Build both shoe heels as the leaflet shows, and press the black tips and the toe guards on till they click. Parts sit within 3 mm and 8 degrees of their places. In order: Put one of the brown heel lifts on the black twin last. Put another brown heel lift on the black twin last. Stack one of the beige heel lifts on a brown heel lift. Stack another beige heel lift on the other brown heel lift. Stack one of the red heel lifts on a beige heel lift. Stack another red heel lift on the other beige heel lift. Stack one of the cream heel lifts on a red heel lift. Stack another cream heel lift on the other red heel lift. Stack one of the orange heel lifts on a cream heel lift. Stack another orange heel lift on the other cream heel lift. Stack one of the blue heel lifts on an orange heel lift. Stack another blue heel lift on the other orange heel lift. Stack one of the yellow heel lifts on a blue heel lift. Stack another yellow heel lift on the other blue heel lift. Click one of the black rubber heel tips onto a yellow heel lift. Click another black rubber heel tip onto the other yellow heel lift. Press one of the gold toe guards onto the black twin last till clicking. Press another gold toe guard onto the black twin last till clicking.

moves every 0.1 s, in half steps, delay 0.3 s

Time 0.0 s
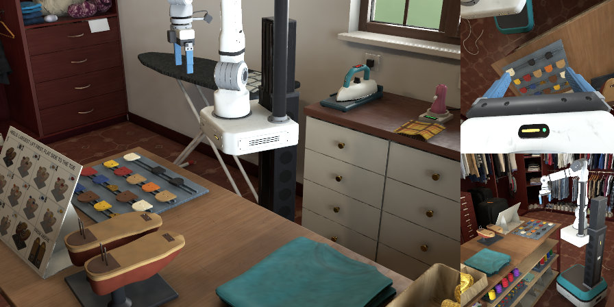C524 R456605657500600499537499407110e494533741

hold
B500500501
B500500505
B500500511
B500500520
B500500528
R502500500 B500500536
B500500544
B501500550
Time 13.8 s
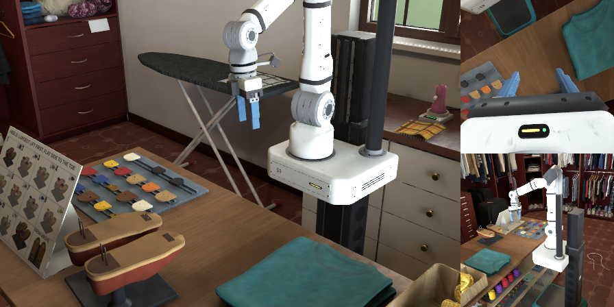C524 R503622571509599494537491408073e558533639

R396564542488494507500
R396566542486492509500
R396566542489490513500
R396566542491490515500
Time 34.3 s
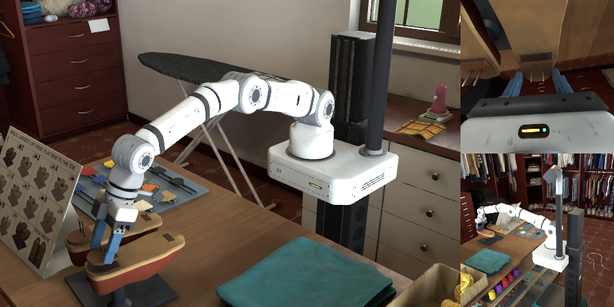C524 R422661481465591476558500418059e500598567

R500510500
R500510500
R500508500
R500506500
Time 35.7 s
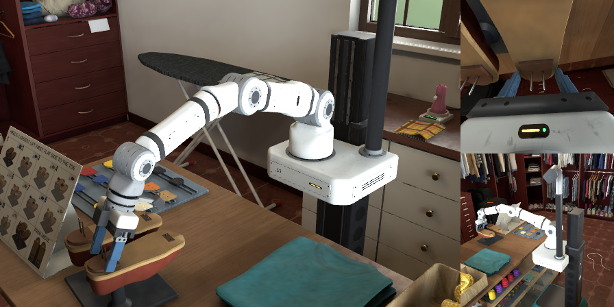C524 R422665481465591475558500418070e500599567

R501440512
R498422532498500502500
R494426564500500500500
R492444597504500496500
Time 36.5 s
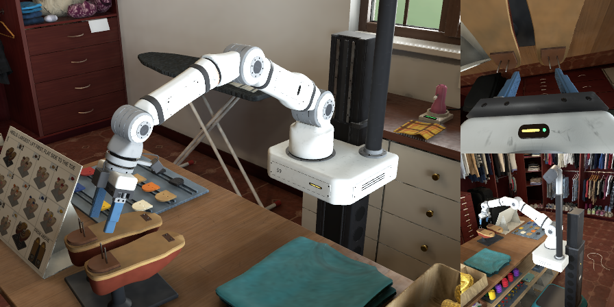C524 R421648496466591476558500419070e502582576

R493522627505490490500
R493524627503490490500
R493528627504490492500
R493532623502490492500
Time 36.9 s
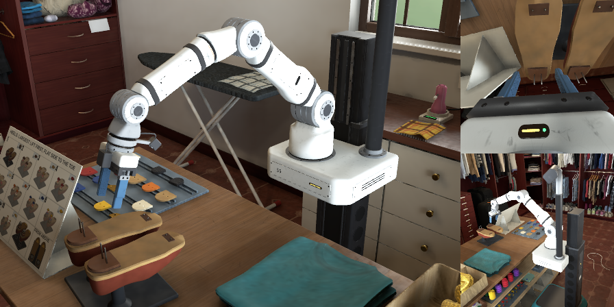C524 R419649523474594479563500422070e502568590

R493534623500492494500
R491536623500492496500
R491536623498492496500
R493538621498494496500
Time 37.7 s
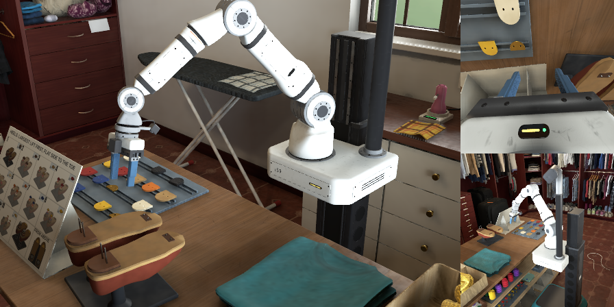C524 R416663574484596476571494430070e498557615

R491542621
R489542619500502504500
R489542621500504504500
R491542621500506504500
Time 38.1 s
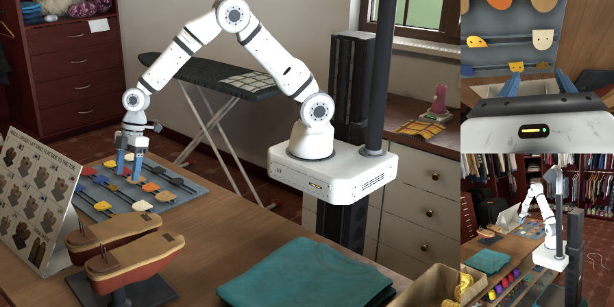C524 R414672599482595474572494431070e495557626

R491540617502508504500
R488536609502508506500
R491528591502506506500
R494520566502504504500
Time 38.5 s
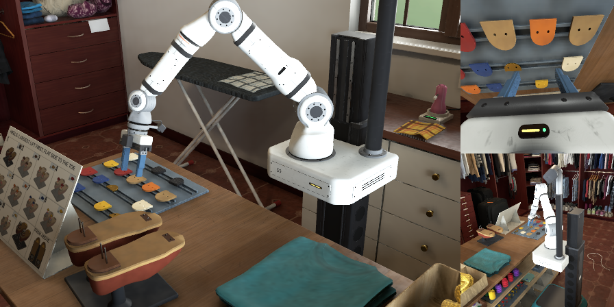C524 R411681624479594474570496429070e490560638

R498510538502504502500
hold
R500500502
hold
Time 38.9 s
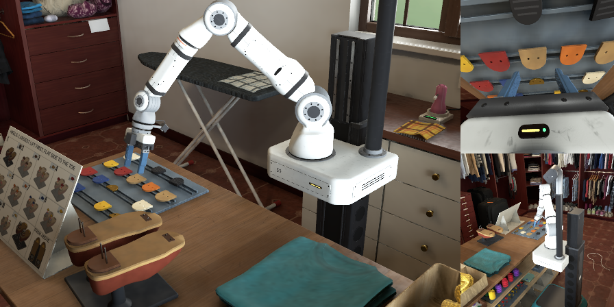C524 R410686641475594476568499426070e487563648

hold
R498516500
R498530500
R500536498
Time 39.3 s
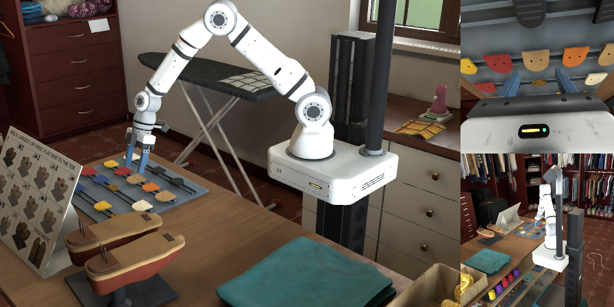C524 R410686642475594477567500426070e487563648

R500532498
R500526500
R500518500
hold
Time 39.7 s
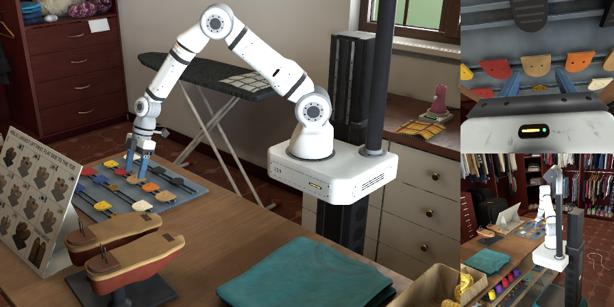C524 R410692642475594477567500426070e484566649

hold
hold
hold
R500500500500498500460
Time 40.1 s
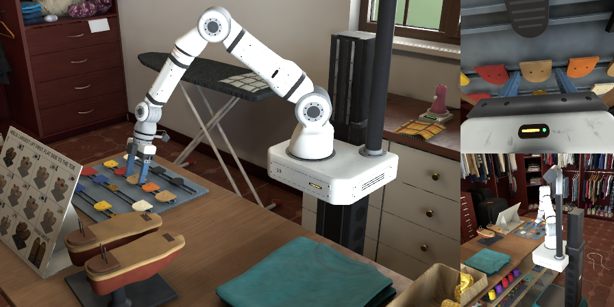C524 R410695642475594477567500426070e482569649

R500500500500498500460
R500500502500500500460
R500500502500500500460
R500500500500500500490
R500500500500500500490
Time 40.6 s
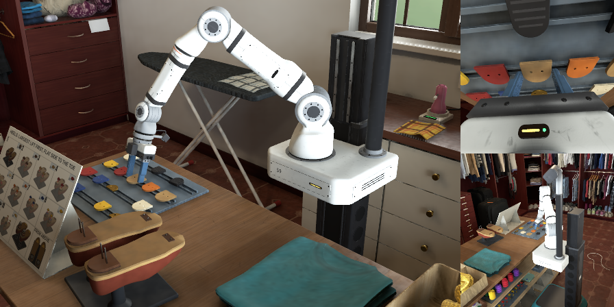C524 R410695642475594477567500426057e482569649

R500496498500500500490
R502476496
R507450490
R520424467500496504500
R535408442500494508500
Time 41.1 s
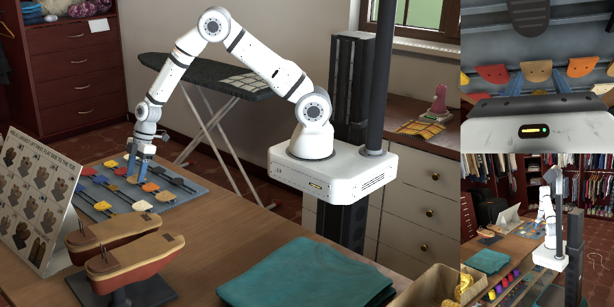C524 R410695642475594477567500426057e482569649

R545410419498490504500
R553422405496490498500
R552436395494490492500
R552442389493490490500
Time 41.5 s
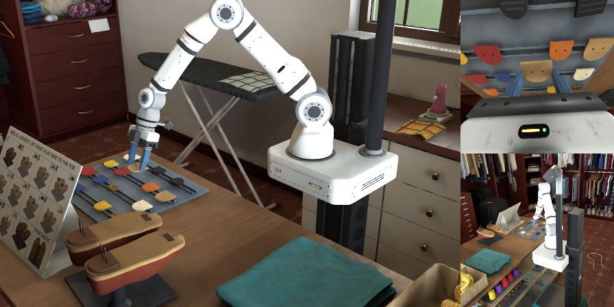C524 R415679633472593476569503428057e492558645

R545448383495492488500
R541456379499492486500
R533462376501492486500
R525464374501494486500
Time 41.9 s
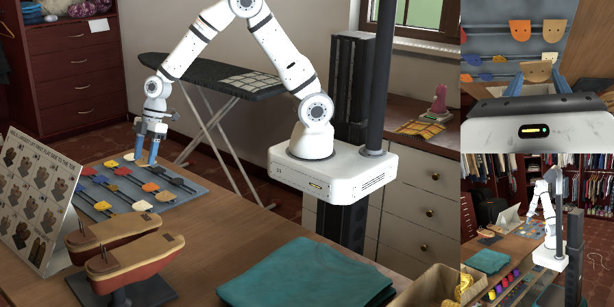C524 R425665611478593471574497433057e505549636

R515468373503496488500
R507472371505498490500
R496476370508500492500
R486478371508502496500
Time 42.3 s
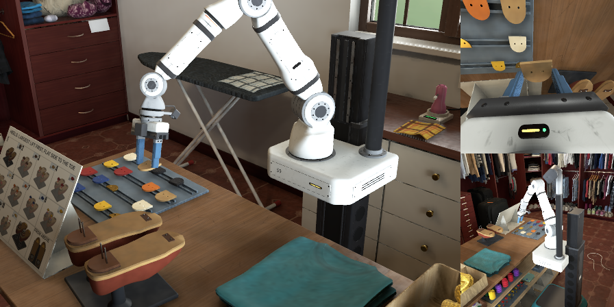C524 R432657585489595471576490436057e510547626

R475482373508506500500
R465484376506510502500
R455488376504512504500
R447492379504514508500
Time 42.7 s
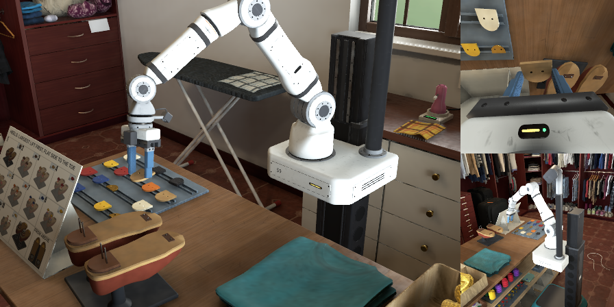C524 R431652558494597477576490435057e507552613

R439494381501516512500
R431496384497516516500
R428500394495516516500
R428506404493516516500
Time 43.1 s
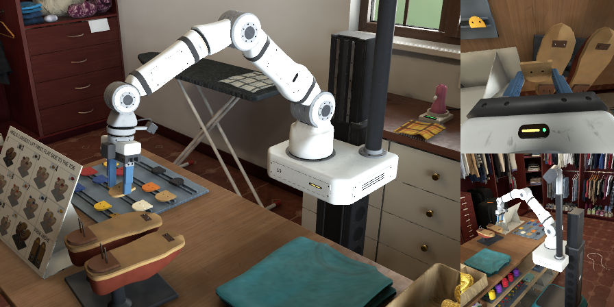C524 R421650533489598483570495428057e500564598

R444508429493514514500
R461508454493510512500
R481502479
R492500494
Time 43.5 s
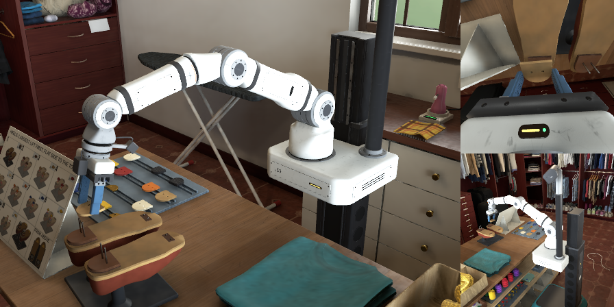C524 R407650512477596482561500421057e492585584

hold
hold
hold
hold
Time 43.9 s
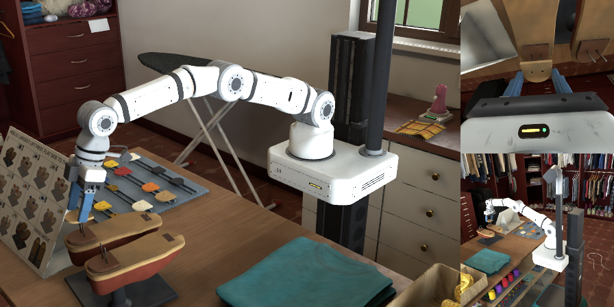C524 R403651507472594480559500419057e490594580

R500504500
R500510500
R500514500
R500516500
R500518500
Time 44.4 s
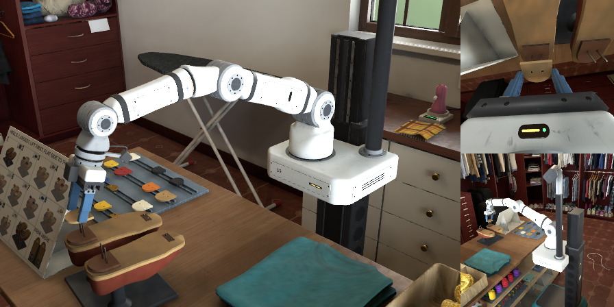C524 R403652507472594480559500419057e489594580

R500522500
R500526502
R500530502
R500528500
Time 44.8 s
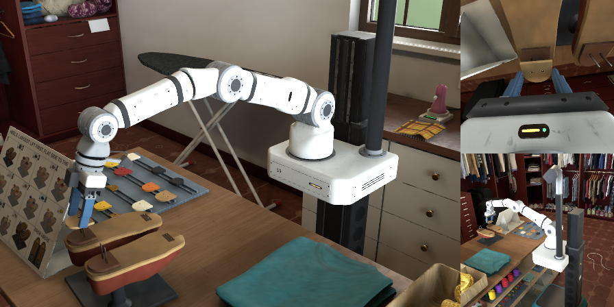C524 R403655507472594480559500419057e489594580

R502526500
R502520500
R500512502
hold
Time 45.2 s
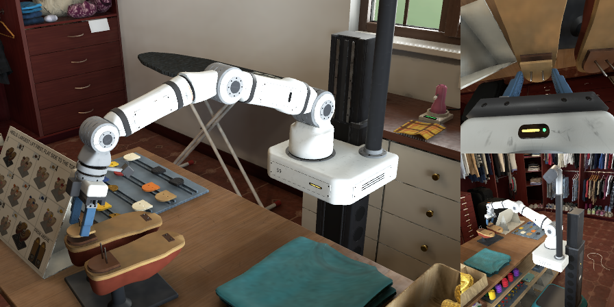C524 R403661507472594480559500419057e489595579

hold
R500500500
hold
R500500500500500500514
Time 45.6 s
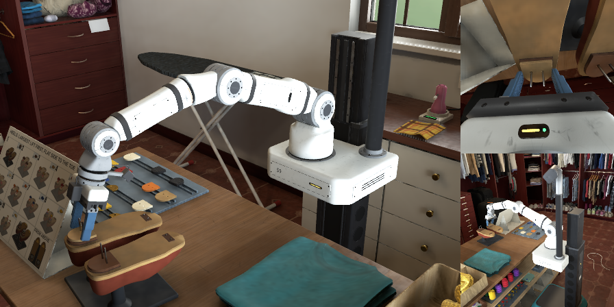C524 R403663508472594480559500419057e489596579

hold
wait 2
R502496500
R504480504
R509462514
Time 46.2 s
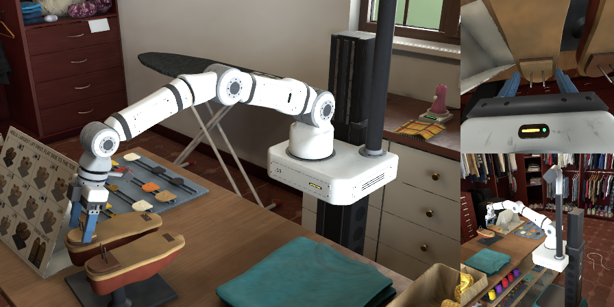C524 R403664508473594480559500419071e489596579

R524452539502502502500
R540454566508504504500
R551470593517504509500
R554490609523504515500
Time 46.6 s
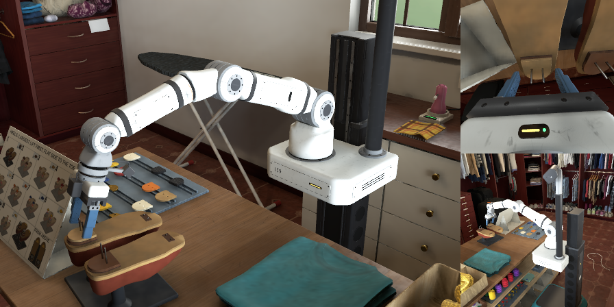C524 R404660509472594480559500419071e490593580

R555510615525500519500
R553518613521496521500
R549524613517490519500
R543528614511488519500
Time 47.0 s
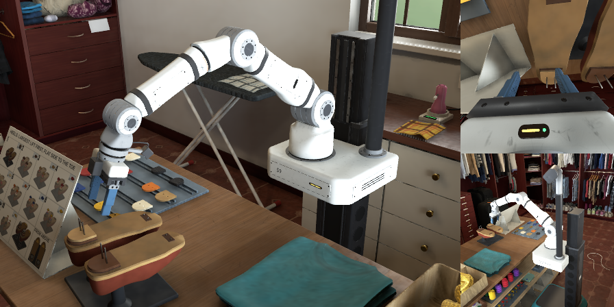C524 R413654526466593490556512418071e500570589

R539534612505486516500
R538538610501484512500
R536540608496484504500
R534544608492484498500
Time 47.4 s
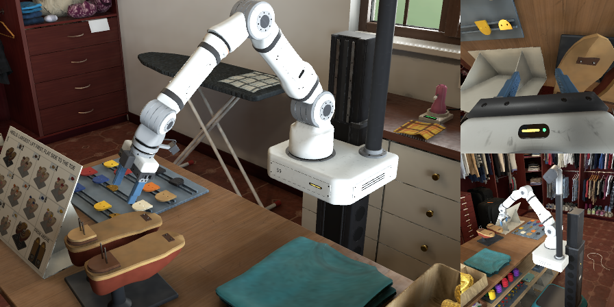C524 R423659550452588498557530423071e510556599

R530546604488488493500
R526546601485492489500
R522546601485498487500
R524552607485502483500
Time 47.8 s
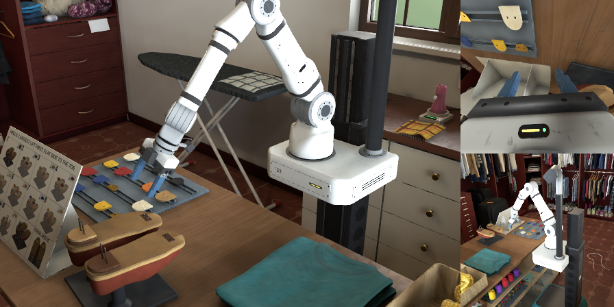C524 R430667572449585490564531430071e513549611

R522554603485504479500
R517550593485504477500
R514542571489504481500
R509530550491504486500
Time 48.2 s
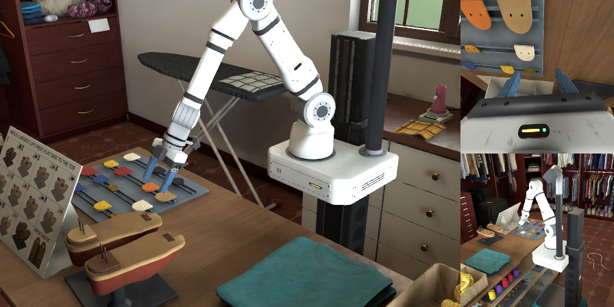C524 R435677594457588479568517429071e508548622

R505516524
hold
R500500500
hold
